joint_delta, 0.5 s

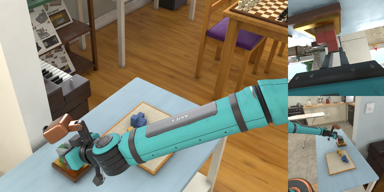R joints -31 5 113 -80 30 97, 773 304 89, 87 -4 -49, 5 100 0, 21. Camera 240 717 808, 41 -66 -63, -84 -55 2

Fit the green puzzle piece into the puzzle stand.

R500501501501501496490
